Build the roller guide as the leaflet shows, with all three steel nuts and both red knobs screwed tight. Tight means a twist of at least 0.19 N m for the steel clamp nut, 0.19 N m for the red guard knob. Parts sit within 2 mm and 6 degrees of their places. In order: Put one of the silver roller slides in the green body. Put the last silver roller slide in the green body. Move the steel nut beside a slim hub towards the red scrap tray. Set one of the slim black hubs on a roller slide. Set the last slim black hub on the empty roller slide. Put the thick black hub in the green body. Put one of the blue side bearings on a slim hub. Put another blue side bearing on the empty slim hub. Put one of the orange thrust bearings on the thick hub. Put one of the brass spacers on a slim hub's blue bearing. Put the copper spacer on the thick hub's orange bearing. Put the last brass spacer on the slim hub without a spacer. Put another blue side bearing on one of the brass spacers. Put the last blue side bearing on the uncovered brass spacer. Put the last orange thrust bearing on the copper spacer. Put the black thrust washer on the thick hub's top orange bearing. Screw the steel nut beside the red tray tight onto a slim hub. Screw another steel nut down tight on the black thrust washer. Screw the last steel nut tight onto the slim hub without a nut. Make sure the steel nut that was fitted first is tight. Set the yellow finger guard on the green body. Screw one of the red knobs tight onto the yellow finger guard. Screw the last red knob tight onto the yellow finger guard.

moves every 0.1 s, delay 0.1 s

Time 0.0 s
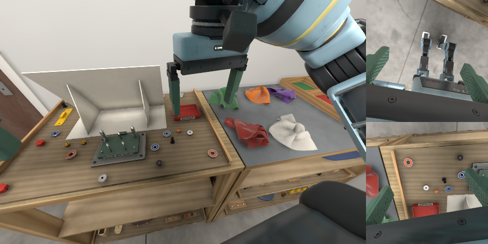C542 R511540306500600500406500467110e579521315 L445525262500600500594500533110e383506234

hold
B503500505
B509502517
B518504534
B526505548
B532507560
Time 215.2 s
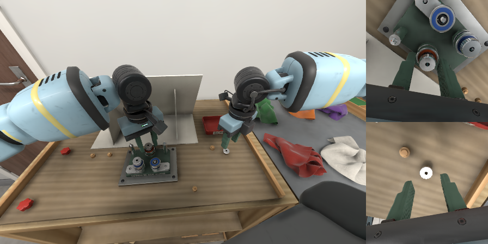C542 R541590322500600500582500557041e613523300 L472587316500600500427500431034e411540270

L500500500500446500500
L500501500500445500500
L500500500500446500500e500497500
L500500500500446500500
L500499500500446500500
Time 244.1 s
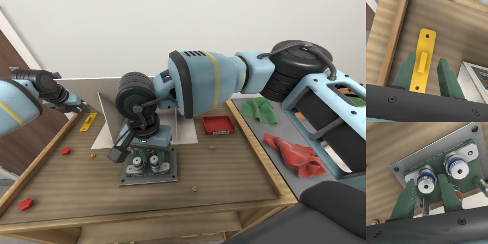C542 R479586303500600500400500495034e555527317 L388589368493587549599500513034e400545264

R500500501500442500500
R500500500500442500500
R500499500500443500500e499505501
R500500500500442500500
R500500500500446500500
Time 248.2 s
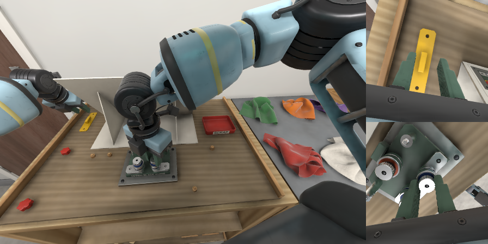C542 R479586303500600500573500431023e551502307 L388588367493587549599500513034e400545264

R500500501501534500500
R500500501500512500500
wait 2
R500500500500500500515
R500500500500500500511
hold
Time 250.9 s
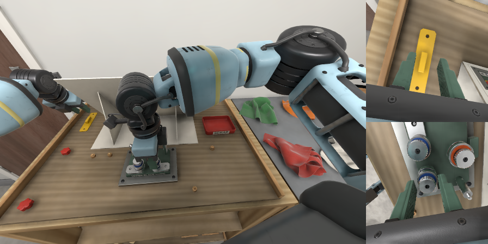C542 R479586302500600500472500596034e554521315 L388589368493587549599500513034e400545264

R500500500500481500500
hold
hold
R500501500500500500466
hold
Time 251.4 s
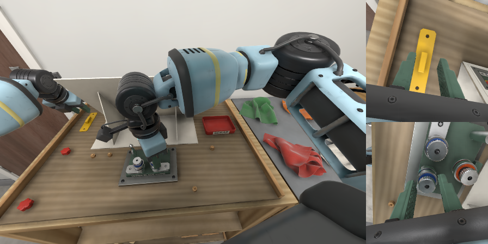C542 R479586303500600500447500585034e554522316 L388589368493587549599500513034e400545264

R500500500
hold
R500500500500504500500
R500500500500523500500e500493498
R500500500500542500500
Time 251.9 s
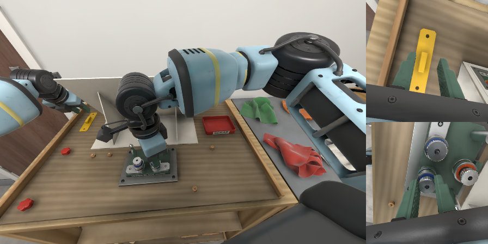C542 R479586302500600500453500588023e554521315 L388589368493587549599500513034e400545264

R500500500500551500500
R500500500500553500500e499488496
R500500500500554500500
R500501499500552500500
R500501499500553500500
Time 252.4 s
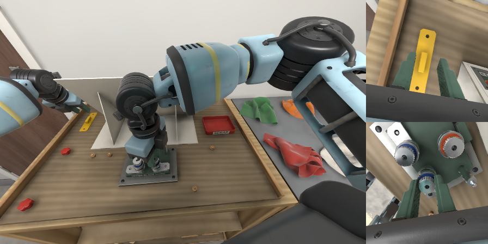C542 R479586303500600500546500589023e554516314 L388589368493587549599500513034e400545264

R499500499500553500500e497488495
R499500499500554500500
R499500499500553500500
R499500499500553500500e497486493
R499500499500553500500
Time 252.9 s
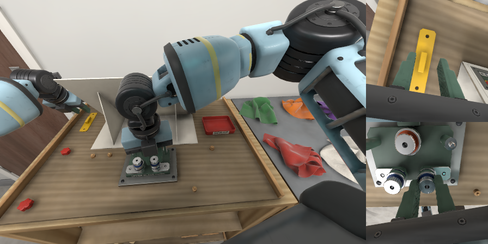C542 R479586303500600500600500509023e552509311 L388589368493587549599500513034e400545264

R499500499500553500500
R499500499500553500500
R499501499500553500500e494484490
R499501499500550501500
R498501500500531500500
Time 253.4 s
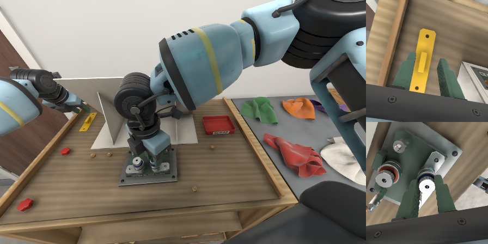C542 R479586303500600501562500421023e550501306 L388588368493587549599500513034e400545264

hold
hold
R498500500500500501500
hold
hold
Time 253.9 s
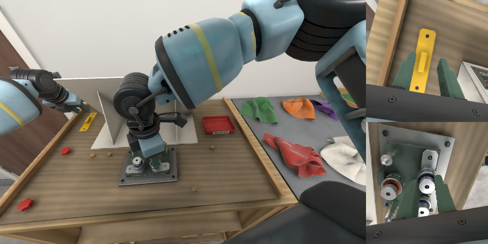C542 R479586303500600500545500411023e549500305 L388588368493587549599500513034e400545264

R498500500500499501514
R498500500500499501511
hold
hold
R501500500500496500500
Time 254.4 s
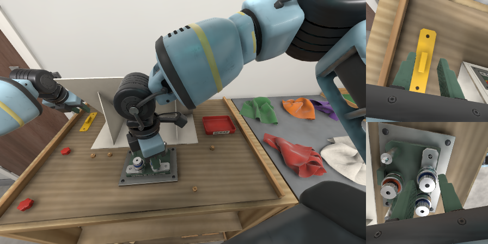C542 R479586303500600500546500411034e550500305 L388588368493587549599500513034e400545264

R501500500500475500500
R500500500500453500500
R500500500500444500500
R500500500500442500500
R500500500500441500500e503513507
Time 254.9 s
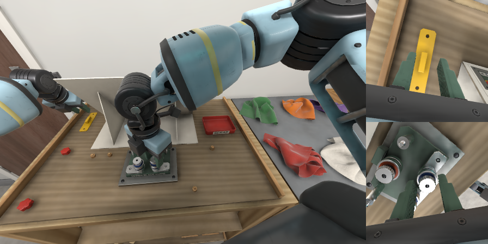C542 R479586302500600500592500461034e552507310 L388588368493587549599500513034e400545264

R500500500500442500500
R500500500500442500500
R500501500500442500500
R500501500500442500500e502512505
R500500500500442500500
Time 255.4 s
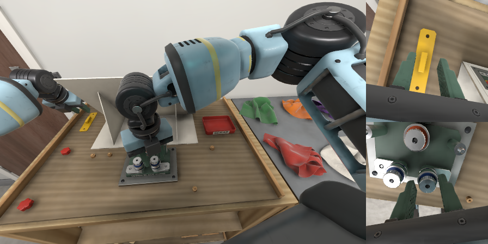C542 R479586302500600500577500564034e554515313 L388589368493587549599500513034e400545264

R500499500500441500500
R500500500500441500500e501511504
R500500500500442501500
R500500499500446500500
R500500499500466500500
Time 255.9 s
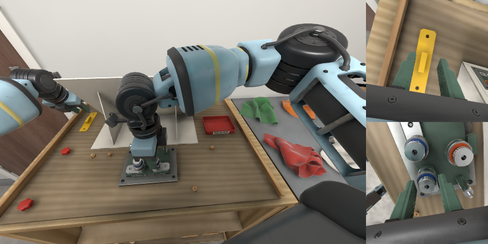C542 R479586302500600500478500597034e554521315 L388589368493587549599500513034e400545264

hold
R500500500500498500500
hold
hold
R500500500500501500466 L500500500500500500495
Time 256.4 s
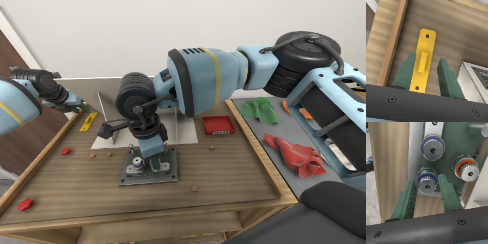C542 R479586302500600500458500591034e554522316 L388589368493587549599500513034e400545264

hold
hold
R500500500
R500500500500504500500 L500501500
R500500500500524500500e500493498 L499510500
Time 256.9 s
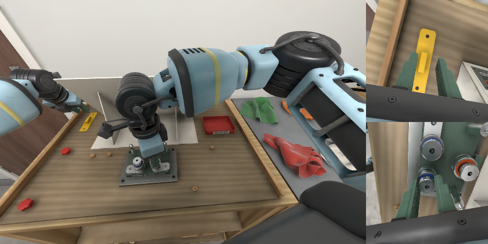C542 R479586302500600500459500591023e554522316 L388589368493587549599500513029e400545264

R500500500500546500500 L498520500
R500501500500556500500 L498524499
R500501500500559500500e499488496 L499521499501500500500
R500501500500558500500 L499516500
R500501499500558500500 L498511500
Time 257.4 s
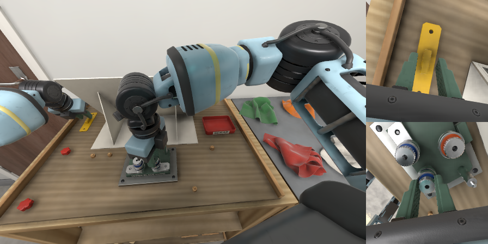C542 R479586303500600500546500589023e554516314 L387599367493586550599500513029e400551263

R500500499500559500500e498486494
R500500499500558500500 L500501500
R500500500500559500500
R499500500500560500500e497485493
R499499500500559500500
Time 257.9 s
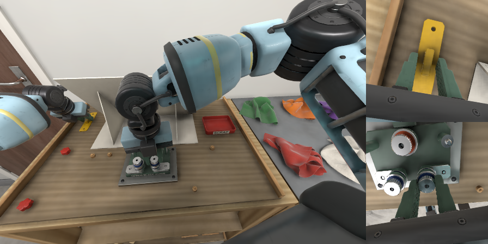C542 R479586302500600500600500499024e552508310 L387600367493586550599500513029e400551263

R499499500500559500500
R500499500500559500500e495483490
R500499500500556500500
R500499500500535500500
R501500500500513500500
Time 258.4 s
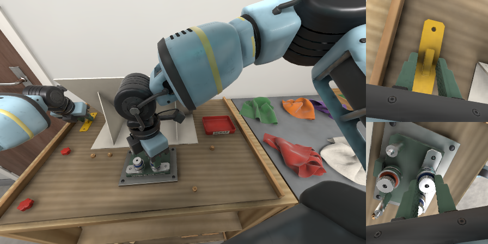C542 R479586302500600500550500413023e550501306 L387601367493586550599500513029e400552263

hold
hold
R501500500500500500514
R501500500500500500511
hold
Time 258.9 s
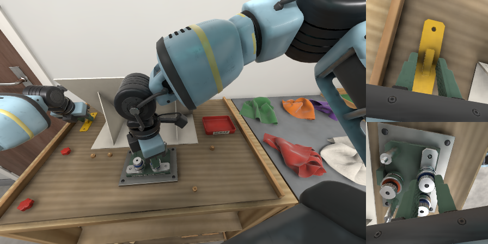C542 R479586302500600500546500411037e550501306 L387601367493586550599500513029e400552263

hold
R499499500500497500500
R500494500500480500500
R500489500500462500500
R500485500500453500500
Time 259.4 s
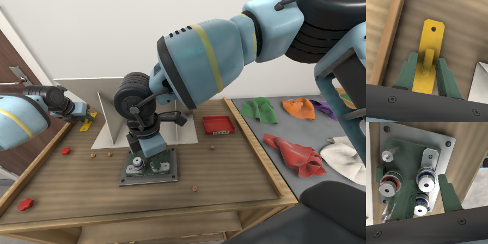C542 R479584302500600500563500422034e552502307 L387601367493586550599500513029e400552263

R499486500500452500500
R497490500500453500500
R494496499500453500500e496509504
R487499499500452500500
R481499498500452500500
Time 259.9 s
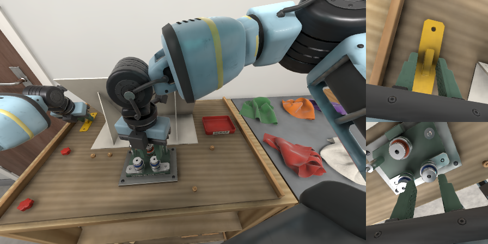C542 R477579302500600500600500501034e551508310 L387601367493586550599500513029e400552263

R478499498500452500500
R478500498501452500500
R484501498500453500500
R491501499500452500500e493510502
R497501500500452501500e497507502
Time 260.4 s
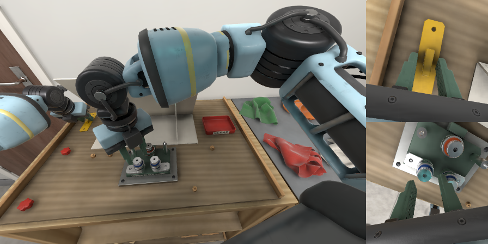C542 R467579301500600499561500580034e543515311 L387601367493586550599500513029e400551263

R499503501500452501500
R500507501500452500500
R500511500500453500500
R499512500500453500500
R500512500500452500500
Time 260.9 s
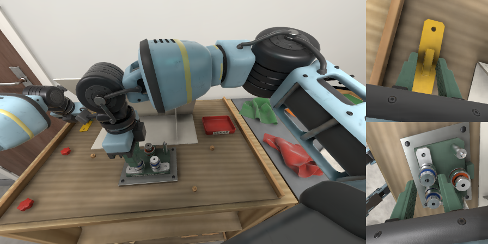C542 R466583301500600500475500597034e542523313 L387601367493586550599500513029e400552263

R500509500500452500500e501511503
R501506500500456500500e501507502
R501503500500472500500e500504501
R500502499500490500500
hold
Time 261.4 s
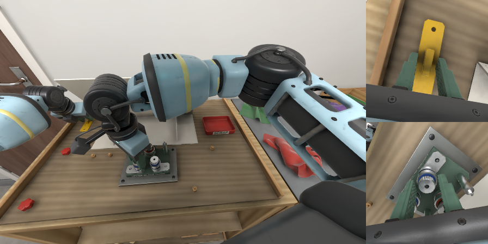C542 R466586302500600500418500558034e542527315 L387601367493586550599500513029e400552263

hold
R500500500500500500466
hold
hold
hold
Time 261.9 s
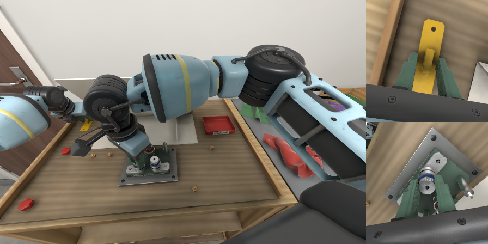C542 R466587301500600500418500557023e542527314 L387601367493586550599500513029e400552263

R500500500500505500500
R500500500500525500500
R500500500500547500500
R500500500500558500500e501491498
R500500500500560500500
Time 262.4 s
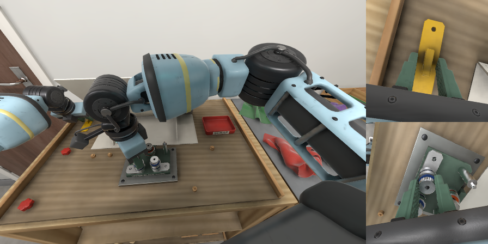C542 R466587301500600500453500588024e542525314 L387601367493586550599500513029e400552263

R500500500500560500500e501489497
R501500500500560500500
R501500500500560500500
R500500500500559500500e499488496
R500500500500559500500
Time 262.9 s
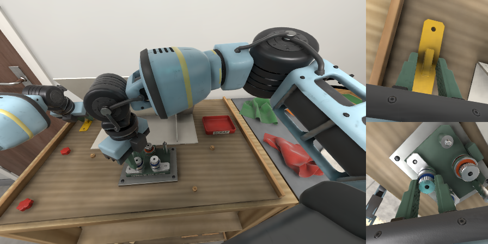C542 R467586301500600500559500581024e542518312 L387600367493586550599500513029e400551263

R500500500500560500500
R500499500500560500500e498486494
R500499500500560500500
R500499500500560500500
R500499500500560500500
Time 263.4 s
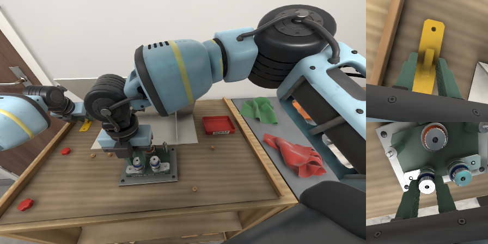C542 R467586302500600500598500482024e541512309 L387601367493586550599500513029e400552263

R500499500500560500500e495483490
R500499500500555500500
R500499500500535500500
R500499500500513500500
hold
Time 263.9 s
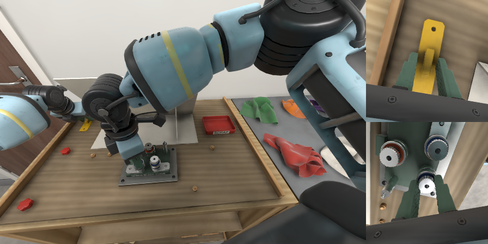C542 R467586301500600500551500414023e539506306 L387600367493586550599500513029e400551263

hold
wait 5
R500499500500500500515 L500500500500500500471
R500499500500500500511
hold
hold
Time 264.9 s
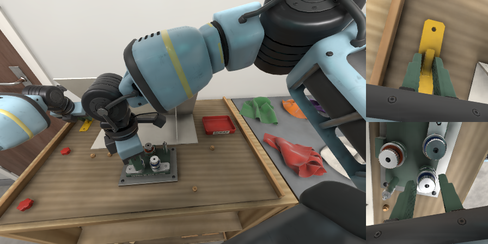C542 R467586301500600500550500413034e539505305 L387600367494586550599500513011e400551263

R500500500
hold
R500495500 L500494500
R500487500 L500483500
R504480499 L500472491499505500500
R510477497 L500467474498513500500
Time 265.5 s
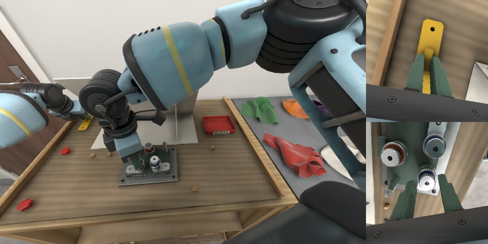C542 R467582301500600500550501413034e541503305 L387596367494587550599500512011e398549262

R521480493 L503466459497519500500e457487466
R534487490 L510469451495522500500e461486463
R542493489 L519470449495523500500e467488463
R546497489 L527469449496522500500e472489464
R544498488 L532468450498523500500
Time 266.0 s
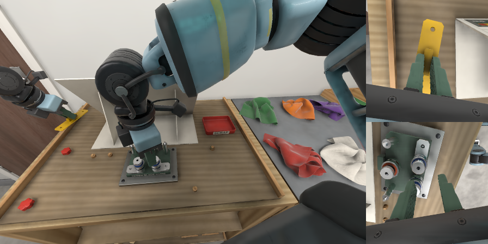C542 R483575297499600501550501413034e559496304 L393579344510589544597501476011e378542242

R540498488 L536466453500524499500
R534499490 L541469458502525498500
R527500492499500499500 L548474464502526498500
R517500495e516505501 L555482471501527498500e500496499
L561489479501528498500e506496510
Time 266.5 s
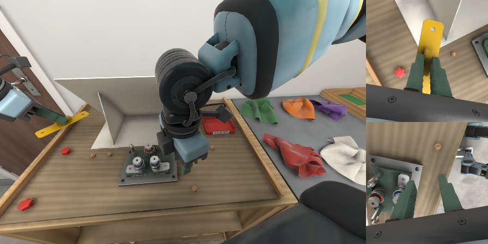C542 R502574292500600500550500413034e575496303 L415562321530588537577501436011e372539234

L566497486501528498500
R500500501 L567504493500526499500
L567508497499525500500
L566508499500525500500e529503536
L561509500501523499500e531503534
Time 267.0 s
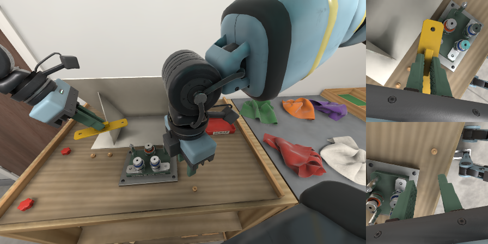C542 R502574291500600500550500413034e575496303 L451563316545588518536500407011e384541250

L555511501500521498500e531506530
L541514500500516498500
L523519500500508499500
L508516500501503500500
L501508499
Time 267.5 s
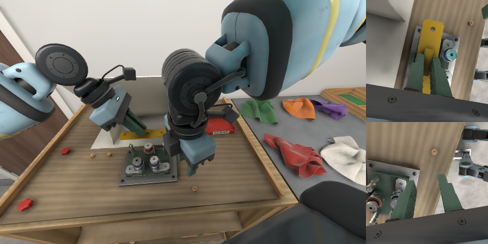C542 R502574291500600500550500413034e575496303 L472571316550587504509500400011e394545259

L499502499500500500500
hold
hold
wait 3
R500501500
hold
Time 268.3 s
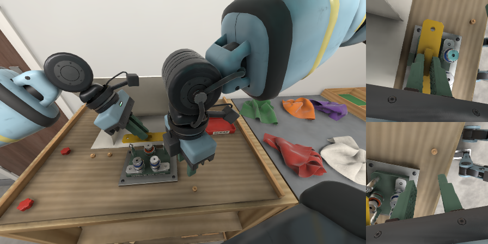C542 R502574291500600500550500413034e575496303 L472572316550587504508500400011e394545259

hold
hold
L500507500
L500514501
L500516501
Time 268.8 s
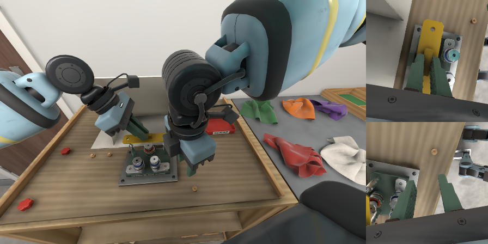C542 R502574291500600500550500413034e575496303 L472575316550587504508500400011e394547259

L500514500
L500513500
L499512500
L499507499
hold
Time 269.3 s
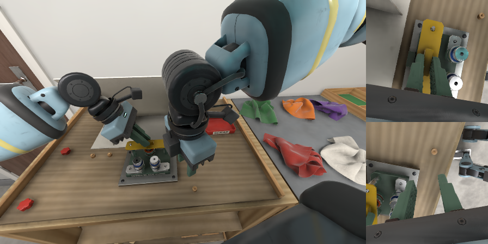C542 R502574291500600500550500413034e575496303 L472581316550587504508500400011e393551259

hold
L500501500500500500533
hold
hold
hold
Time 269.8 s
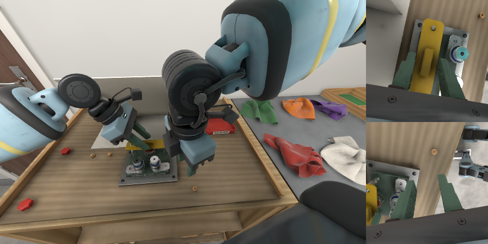C542 R502574291500600500550500413034e575496303 L472581316550587504508500400044e393551258

R501500501 L500498500
R504500508500497500500 L500489500
R507500517500493500500 L498479500500499500500e500485501
R510500526500489500500e516516507 L486478502499492503500
R512500531500486500500e520525511 L470483504499483505500
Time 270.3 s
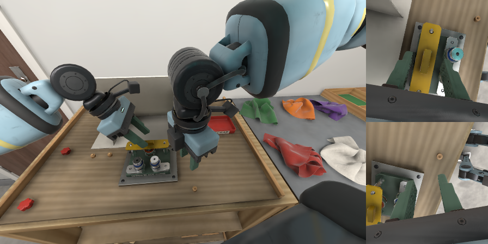C542 R505574298500600500558500419034e580500305 L469574316548588507513500401044e392546258

R512500532500484500500e518524509 L455494505498475507500
R511500531500484500500 L443503506497468509500
R511500529500484500500 L441510506495466509500
R512500529501484500500 L444510507494466508500
R512501531501484500500 L446511507493466508500e490490487
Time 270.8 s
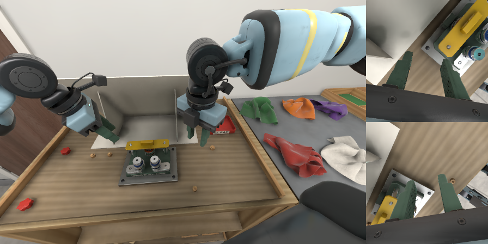C542 R512574315500600500580500440034e588510308 L441575319526594521565500424044e382540248

R512501531500485500500 L447511505492465507500
R510500527500488500500 L447511503491465506500
R508500520500492500500 L449511502490466505500
R504499512501496500500 L449510502490466504500
L447511502490466503500
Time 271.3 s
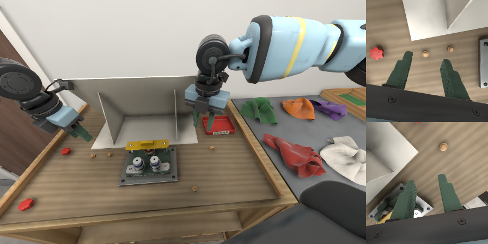C542 R516574328499600500590500456034e591514309 L412582321503599513598500480044e379539244

R500500500 L448511502491469501500e501500502
L453511502492473500500e502499502
L467513501494480500500
L483515501497488500500
L494512500499495500500
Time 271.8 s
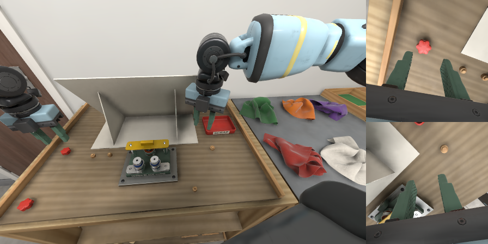C542 R517574328500600500590500456034e591514309 L391589322500600500597500524044e380540246

hold
hold
hold
L500510500
L500520499
L500525499499500500500
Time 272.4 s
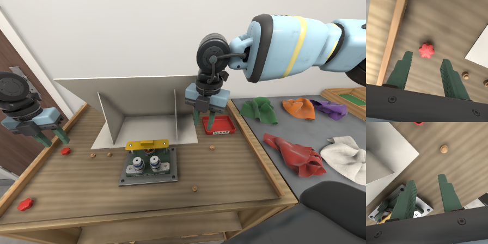C542 R516574328500600500590500456034e591514309 L391593322500600501597500525044e380543245

L500522499
L500517499
L500511499
L500505500
hold
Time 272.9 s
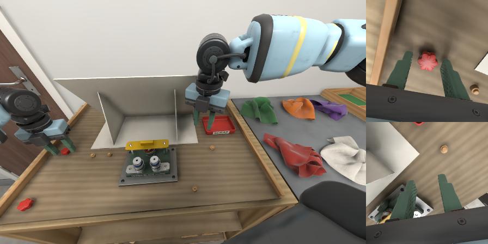C542 R517574328500600500590500456034e591514309 L391602321500600500597500525044e380546245

L500500500
hold
L500500500500500500460
L500500500500500500460
L500500500500500500463
hold
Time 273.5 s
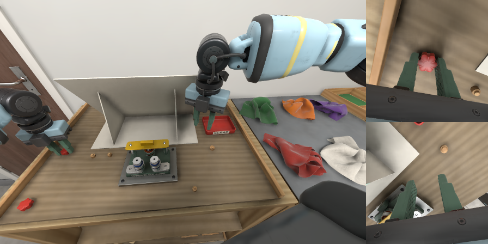C542 R517574328500600500590500456034e591514309 L391602321500600500597500525026e380546245

L500498500
L500489500
L502478500500498500500
L513470498500491500500e501484502
L527467497500483500500e502483501
